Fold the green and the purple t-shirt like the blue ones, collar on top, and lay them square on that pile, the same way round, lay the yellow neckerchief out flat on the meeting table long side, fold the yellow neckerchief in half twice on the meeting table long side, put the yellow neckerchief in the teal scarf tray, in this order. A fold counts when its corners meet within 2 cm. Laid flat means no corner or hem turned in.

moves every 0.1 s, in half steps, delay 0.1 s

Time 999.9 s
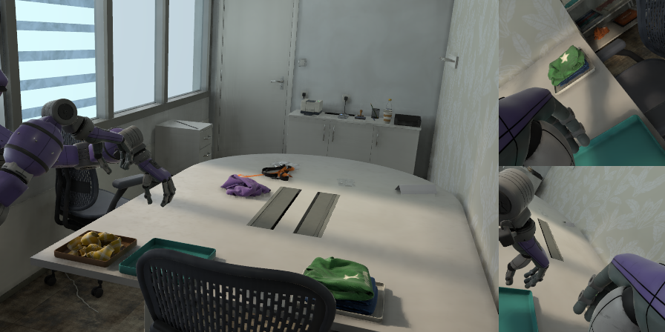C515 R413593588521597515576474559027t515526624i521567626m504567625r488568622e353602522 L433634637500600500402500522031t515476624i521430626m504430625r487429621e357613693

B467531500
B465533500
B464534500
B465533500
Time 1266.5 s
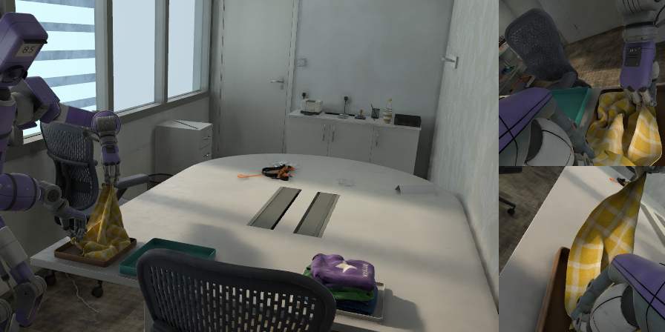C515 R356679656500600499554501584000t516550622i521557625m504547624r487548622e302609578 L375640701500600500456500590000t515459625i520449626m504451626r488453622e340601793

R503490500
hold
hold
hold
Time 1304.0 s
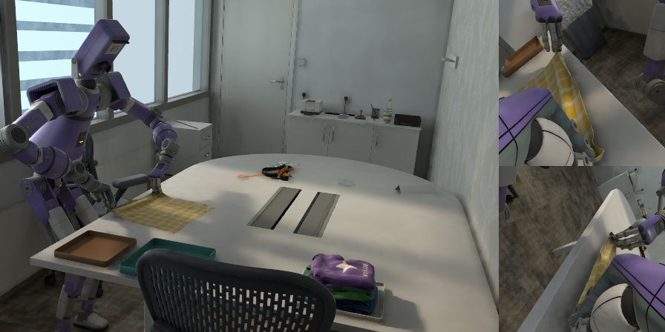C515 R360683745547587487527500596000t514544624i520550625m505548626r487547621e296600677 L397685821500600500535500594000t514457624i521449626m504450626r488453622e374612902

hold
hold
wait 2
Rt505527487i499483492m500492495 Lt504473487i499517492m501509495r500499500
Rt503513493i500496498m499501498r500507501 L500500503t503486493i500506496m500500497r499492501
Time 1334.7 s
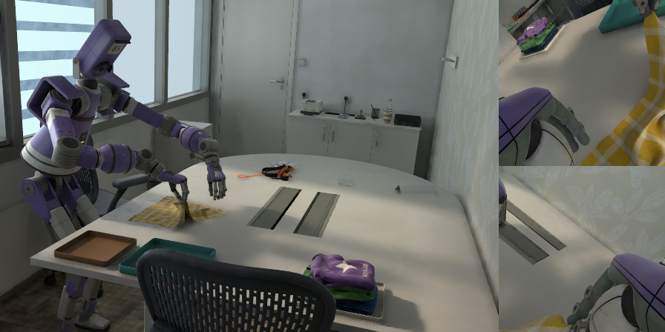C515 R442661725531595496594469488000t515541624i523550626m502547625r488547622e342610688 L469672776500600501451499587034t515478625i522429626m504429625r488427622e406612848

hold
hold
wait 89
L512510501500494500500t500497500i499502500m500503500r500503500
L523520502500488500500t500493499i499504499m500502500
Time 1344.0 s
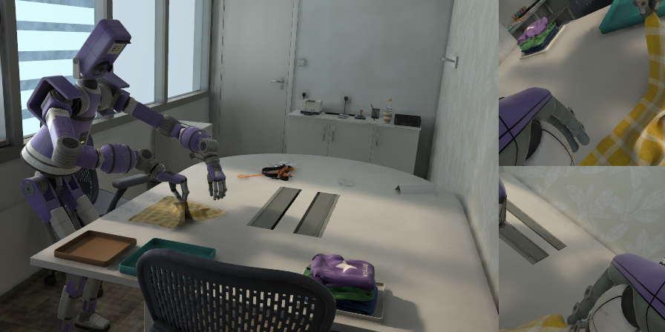C515 R442661725531595496594469488000t515541624i523550626m502547625r488547622e342610687 L469672776500600500451500587034t515478625i522429626m504429625r488427622e406612848

L532528500500482500500t500498500i500502500m500502500
L538532498500476500500
L533534499501476498500
L524534497500478497500
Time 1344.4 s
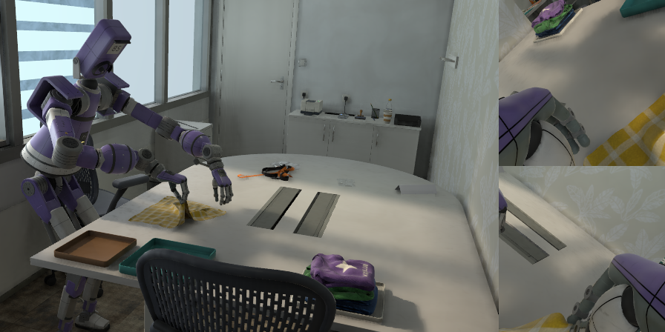C515 R442661725531595496594469488000t515541624i523550626m502547625r488547622e342610688 L477679776499600500438499578028t515475625i521431626m504431625r488430622e406613841

L514534498500486497500
L510532497500494500500
L507528497500498500500
L503526495
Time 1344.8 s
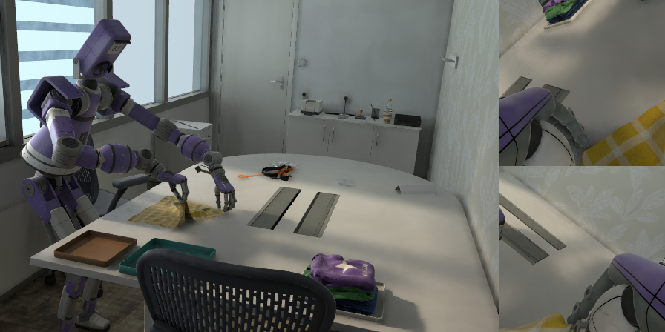C515 R442661725531595496594469488000t515541624i523550626m502547625r488547622e342610688 L480686776499600500432500573029t515475625i521431626m504431625r488430622e405614832

L502522497
L501514498
L500510500
hold
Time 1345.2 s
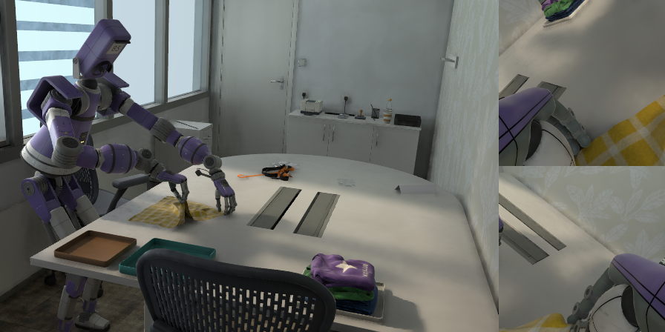C515 R442661725531595496594469488000t515541624i523550626m502547625r488547622e342610688 L480689775500600500431500573029t515476625i521431626m504431625r488430622e404612823

hold
Lt500499500
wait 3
Lt500497500i500503500m500502500r500502500
Lt500494500i500506500m500505500r500506500
Li500506500m500505500
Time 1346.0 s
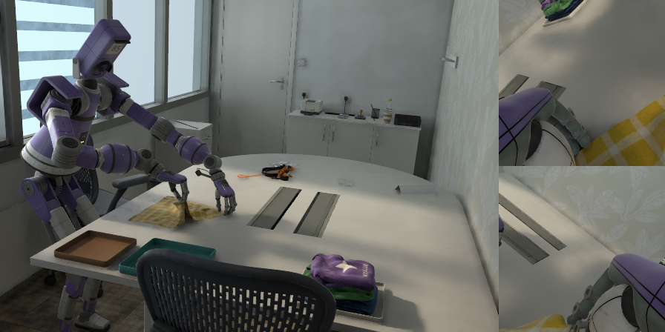C515 R442661725531595496594469488000t515541624i523550626m502547625r488547622e342610688 L480689775500600500431500573029t515476625i521432626m504432625r488431622e403611821

Lt500495500i500507500m500505500r500506500
Lt500495500i500507500m500505500r500506500
Li500507500m500505500r500506500
Lt500495500i500508499m500505500r500506500
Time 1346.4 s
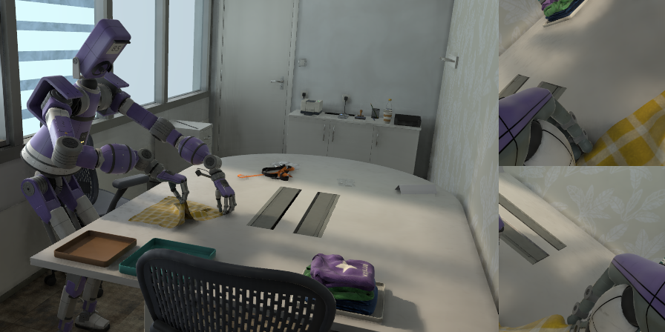C515 R442661725531595496594469488000t515541624i523550626m502547625r488547622e342610687 L480689775500600500431500573017t515470624i521439626m504438625r488438622e403611821

Lt500495500i500508499m500505500r500506500
Lt500494500i500507499m500505500r500506499
Lt500494500i500506499m500505500r500506499
Lt500493500i500505499m500506500r500506500
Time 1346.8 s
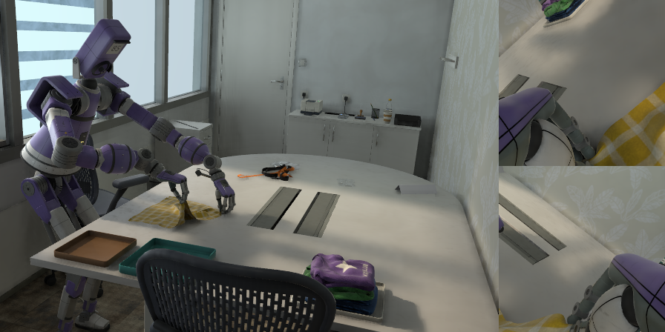C515 R442661725531595496594469488000t515541624i523550626m502547625r488547622e342610688 L480689775500600500431500573003t515465625i521448626m504445626r488447622e403611821

Lt500492499m500506500
Lt500490499m500505500r500503500
Lt501491498i499504499m500502499
Lt501485495i498508497m500504497
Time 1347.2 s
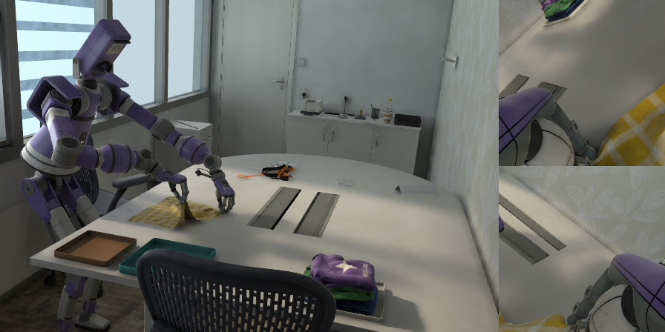C515 R442661725531595496594469488000t515541624i523550626m502547625r488547622e342610687 L480689775500600500431500573000t515463626i522450626m504450627r488453622e404611821

Lt502480493i498511496m500506497
hold
hold
L501502506500498500500
L496494509498496499500
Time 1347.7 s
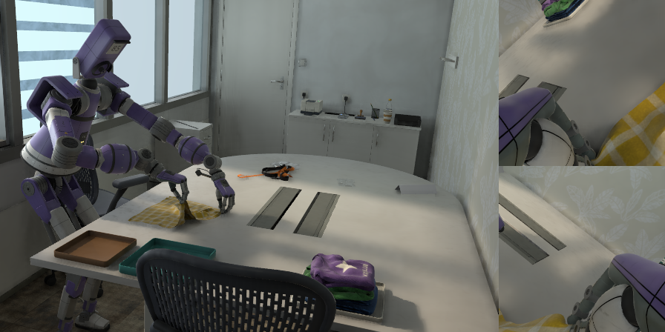C515 R442661725531595496594469488000t515541624i523550626m502547625r488547622e342610687 L480689775500600500431500573000t514462626i521450625m503451626r488453622e404611821

L492482514498494496500
L491472516497494498500e507504581
L491468516497494498500
L494470515497494498500
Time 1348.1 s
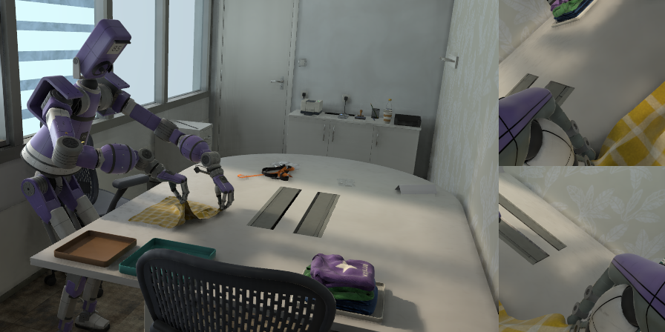C515 R442661725531595496594469488000t515541624i523550626m502547625r488547622e342610687 L479685777502600499428502570000t515462626i521450626m503452626r488453622e405615837

L494478513497494498500
L495482511497496498500
L498492506
hold
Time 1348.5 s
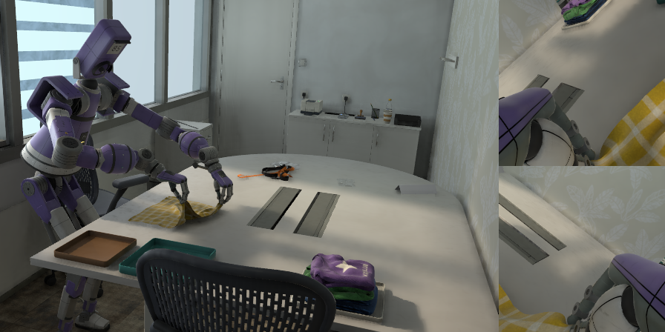C515 R442661725531595496594469488000t515541624i523550626m502547625r488547622e342610687 L478679780504600497426505567000t515462626i521450626m503452626r488453622e405614847

hold
hold
hold
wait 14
L499498502500498500500
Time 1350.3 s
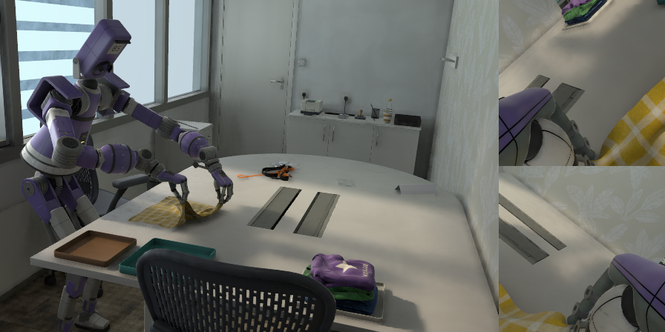C515 R442661725531595496594469488000t515541624i523550626m502547625r488547622e342610687 L478680780504600497426505567000t515462626i521450626m503452626r488453622e405614847

R501498498t503526489i497484493m502493497 L499492509498496499500t502479493i499511495
R503496500t503523490i497485494m502494497 L498484520498492496500
R506496499t503521491i498486494 L495474528495488494500m501505497
R504496501t504520492i501486495m502494497 L491470533495488494500
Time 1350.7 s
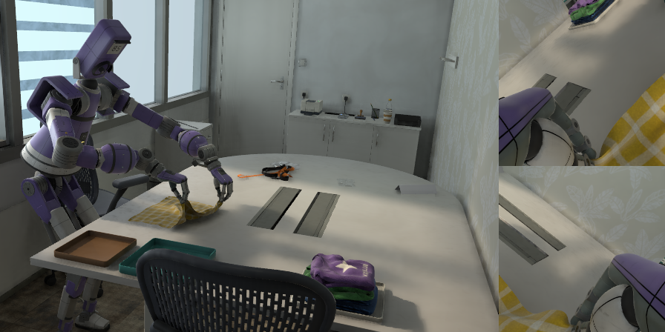C515 R443661724531595496594469487000t513540624i517551626m503547626r488547622e343610687 L478677783506600495423508563000t515461626i522450626m503451626r488453622e405614851

R504492501t504519493i503487495m502495497 L489470536495486494500
R503492500t504518493 L487470535494486491500
R501494498 L484474533494486491500
R501496498i497488495 L482472532494486491500
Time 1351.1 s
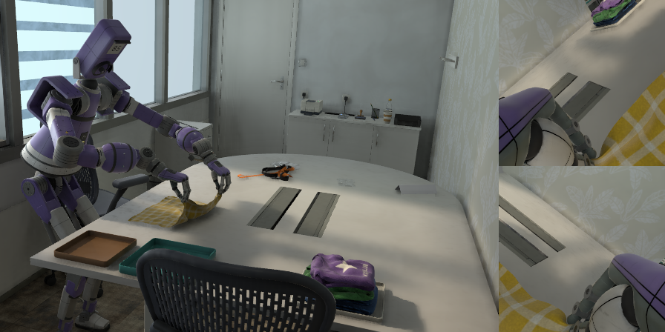C515 R444659724531595496594469488000t515540625i523551626m504548626r488547622e343610688 L476671790512599492418514555000t515460626i523449626m503451626r488453622e402615864

R500496500t501517494 L479472529494488491500
R500496500 L475472529494488491500
R500496500 L470470528495488489500e476500544
R500496500 L467470526495488489500e476500541
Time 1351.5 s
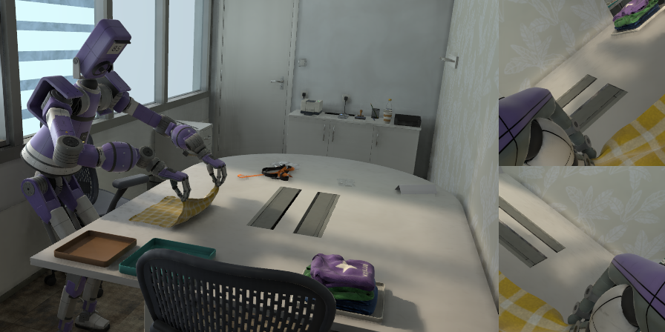C515 R444658724531595496594469488000t515540625i522551626m505549626r488547622e343609687 L471664797521597489414524545000t515460626i523449626m503451626r488453622e397617874

L472476519494490491500e479502534
Rt502516494i498489496 L478484514496494495500
R501500498 L488490506500496497500
hold
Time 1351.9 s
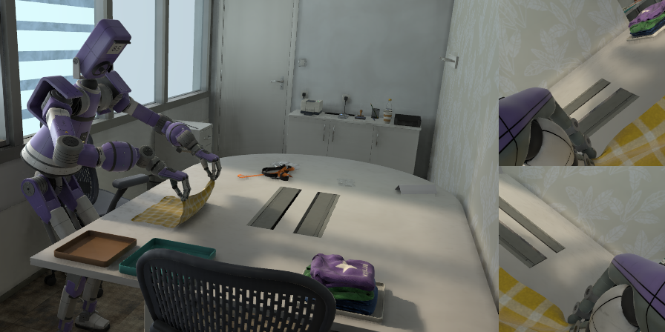C515 R444658724531595496594469488000t515540625i522551626m505549626r488547622e343609687 L466659801528595487413530539000t515460626i523449626m503451626r488453622e392617882

hold
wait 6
L499500502
hold
hold
